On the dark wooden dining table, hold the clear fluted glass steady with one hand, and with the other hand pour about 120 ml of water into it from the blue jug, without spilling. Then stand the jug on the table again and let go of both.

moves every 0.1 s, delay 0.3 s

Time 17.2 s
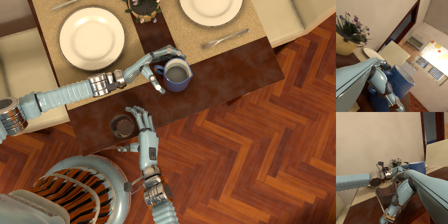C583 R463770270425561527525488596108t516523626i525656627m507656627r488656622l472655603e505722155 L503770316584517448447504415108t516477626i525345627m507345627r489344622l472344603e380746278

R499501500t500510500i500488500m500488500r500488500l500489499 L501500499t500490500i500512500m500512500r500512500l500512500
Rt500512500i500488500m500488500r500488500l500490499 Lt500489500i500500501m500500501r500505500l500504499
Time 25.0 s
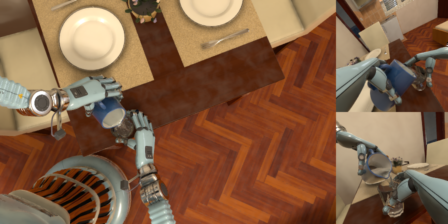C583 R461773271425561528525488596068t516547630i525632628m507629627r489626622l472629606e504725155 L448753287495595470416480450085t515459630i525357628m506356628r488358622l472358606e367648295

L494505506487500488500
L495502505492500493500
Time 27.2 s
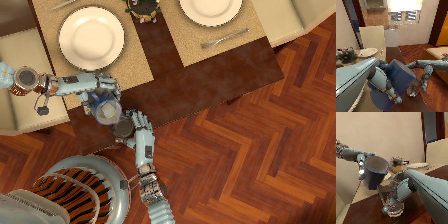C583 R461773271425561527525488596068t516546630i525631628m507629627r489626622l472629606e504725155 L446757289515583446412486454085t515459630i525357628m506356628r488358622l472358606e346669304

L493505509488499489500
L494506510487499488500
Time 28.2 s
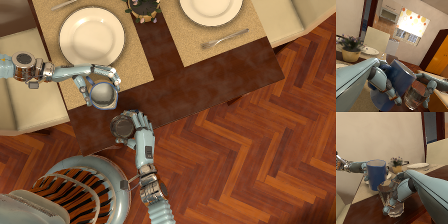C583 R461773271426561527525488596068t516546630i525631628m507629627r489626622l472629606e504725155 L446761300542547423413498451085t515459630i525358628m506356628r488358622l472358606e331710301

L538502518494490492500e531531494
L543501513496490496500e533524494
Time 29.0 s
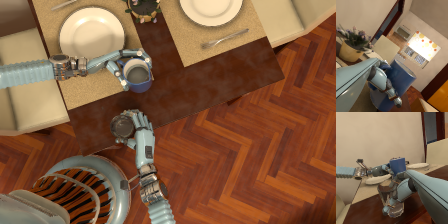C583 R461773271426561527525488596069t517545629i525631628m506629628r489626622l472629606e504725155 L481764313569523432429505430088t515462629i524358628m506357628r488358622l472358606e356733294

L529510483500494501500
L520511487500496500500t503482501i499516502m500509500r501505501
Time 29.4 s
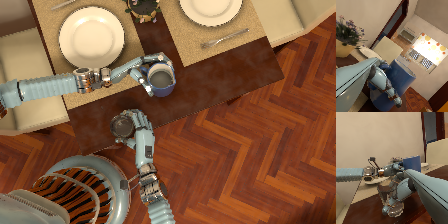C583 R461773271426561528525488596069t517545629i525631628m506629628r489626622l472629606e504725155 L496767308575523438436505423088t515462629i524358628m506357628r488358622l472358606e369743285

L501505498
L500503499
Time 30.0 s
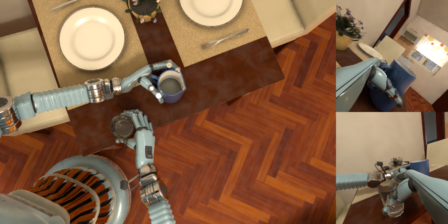C583 R461773271426561528525488596069t517545629i525631628m506629628r489626622l472629606e504725155 L500772305577523440438505422089t516463629i524357628m506356628r489358622l472358606e373747280

Rt500503500i500496500m500498500 L500501500t500495501i500504501m500502500r500501500
R501498499t500500501i500501500m500501500r500501500l500501500 L499501500t500501500i500499500m500499500r500499500l500499500
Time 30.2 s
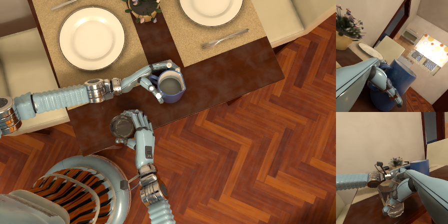C583 R461773271426561528525487596069t517545629i525631628m506629628r489626622l472629606e504725155 L500772305577523441438505422089t516463629i525357628m507356628r489358622l472358606e373747280

Rt500499500i500503500m500503500r500504500l500504500 L499500501t500504499i499496500m500497500r500497500l500497500
R501498500t501497500i500505500m500505500r500506500l500506500 L498500501t500507498i499495500m500495500r500496500l501498501
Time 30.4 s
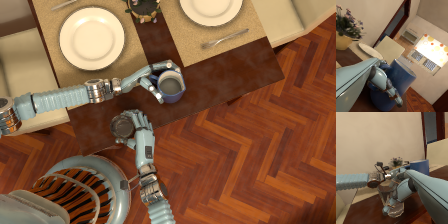C583 R461772271426561527525488596069t516545629i525632628m506629628r489626622l472629606e504725155 L500772305577523441438506422088t516461630i525358628m507356628r489358622l472358606e373747280

R502497500t500482497i500519499m500522500r500527500l500520500 L497499502t500512497i499490500m500489500r500486500l500487497
R507492498t501481497i500522499m500521499r500525500l500523497 L493494506t500514497i500491500m500491500r500488500l499486494
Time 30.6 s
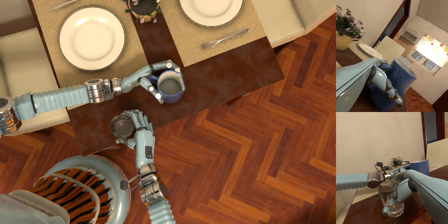C583 R461772271426561527525488596071t516544630i525633628m506631628r489627622l472629606e504725155 L500772305577523441438505422092t516464629i525356628m507355628r489357622l472358606e373747280

R513486495t500480496i500515500m500517499l499519493 L487488509t500508498r500493500l500494497
R519479493t500491498i500504500m500506499r500506499l500504498 L484478509t500502500l500501500
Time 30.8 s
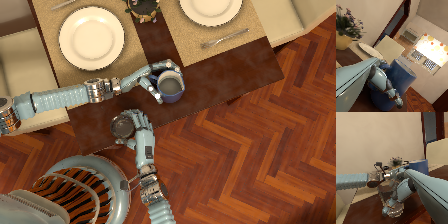C583 R462772271425561527525488596078t517542629i525637628m506634628r488632623l472635606e505724155 L499772306577523441438505422099t516468628i524352628m507352628r489354622l473355607e373747281

R523474492r500502500e514453500 L484467506i501500499
R524468491t499500500l501498502e512446501 L486459503
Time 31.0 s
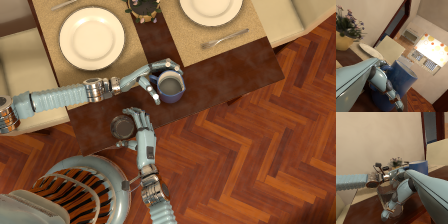C583 R464770270426561527525488596108t517527627i525654627m506652628r488653623l472654604e506719154 L498771307577524441438505422108t516477626i524345628m507345628r489344622l472344602e370745283

R522464492t499501500 L486456501
R516465494 L486454501
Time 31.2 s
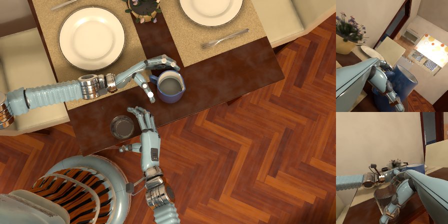C583 R468765268426561527525488596108t517521626i525655628m506655627r488656622l472656602e509710154 L494765309577524441438505422108t516477627i524344628m507344628r489344622l473348606e364743286

R512471496l500501499 L487455501500500499500
R506483498 L489460500
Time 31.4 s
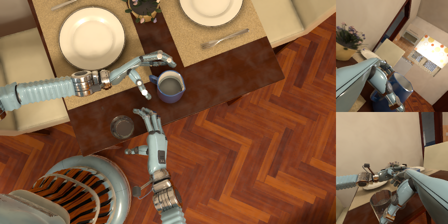C583 R474757266426561527525488596108t516522626i525655628m506655627r488656622l472655604e511698154 L491756310577524441438504421108t516477627i525345627m507344628r489344622l473348606e360740290

L491469499
L495482500
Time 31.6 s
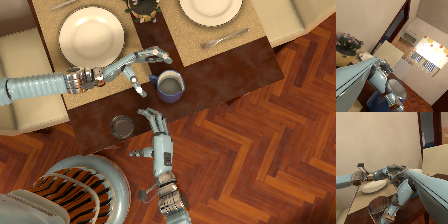C583 R478749265426561527525488596108t516523627i525655627m506655627r488656623l472655604e511688154 L487744310577523441439505421108t516477627i525345627m507344628r489344622l473348606e356736293

Rl500500501 L498494500
hold
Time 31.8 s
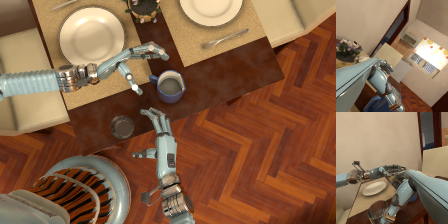C583 R478748265426561527525488596108t516523627i525655627m506655627r488656623l472656603e511686155 L486738310578523441439505421108t516477627i525345627m507344628r489344622l473348606e353733295

hold
L500499500
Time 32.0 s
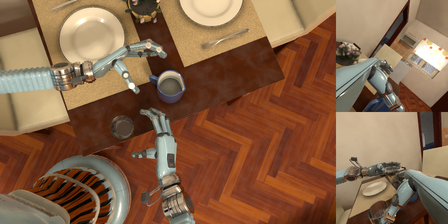C583 R478748265426561527525488596108t516523627i525655627m506655627r488656623l472656603e511686155 L485735310577523441439505421108t516477627i525345627m507344628r489344622l473348606e352732295

hold
hold
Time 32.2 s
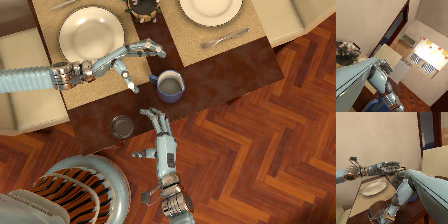C583 R478748265426561527525488596108t516523627i525655627m506655627r488656623l472655604e511686155 L485735310577523441438505421108t516477627i525345627m507344628r489344622l473348606e352732295

hold
hold
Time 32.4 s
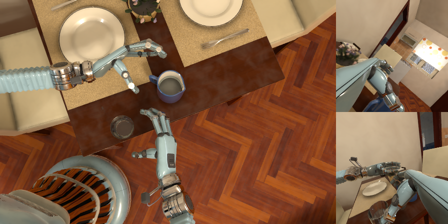C583 R478748265426561527525488596108t516523627i525655627m506655627r488656623l472654604e511686155 L485735310577523441438505421108t516477627i525345627m507344628r489344622l473348606e353731295

hold
hold
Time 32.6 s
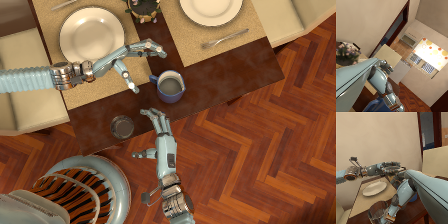C583 R478748265426561527525488596108t516523627i525655627m506655627r488656623l472654604e511686155 L485735310577523441438505421108t516477627i525345627m507344628r489344622l473348606e353731295

hold
hold
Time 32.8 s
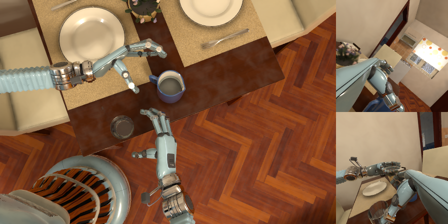C583 R478748265426561527525488596108t516523627i525655627m506655627r488656623l472654604e511686155 L485735310577523441438505421108t516477627i525345627m507344628r489344622l473348606e353731295

hold
hold
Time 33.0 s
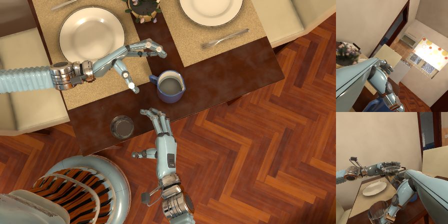C583 R478748265426561527525488596108t516523627i525655627m506655627r488656623l472654604e511686155 L485735310577523441438505421108t516477627i525345627m507344628r489344622l473348606e353731295

hold
hold
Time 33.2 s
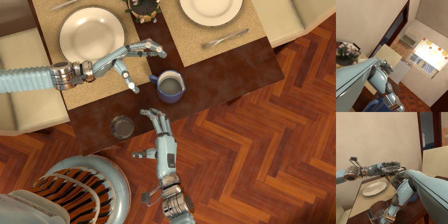C583 R478748265426561527525488596108t516523627i525655627m506655627r488656623l472654604e511686155 L485735310577523441438505421108t516477627i525345627m507344628r489344622l473348606e353731295

hold
hold
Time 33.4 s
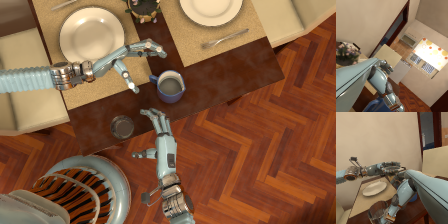C583 R478748265426561527525488596108t516523627i525655627m506655627r488656623l472654604e511686155 L485735310577523441438505421108t516477627i525345627m507344628r489344622l473348606e353732295

done
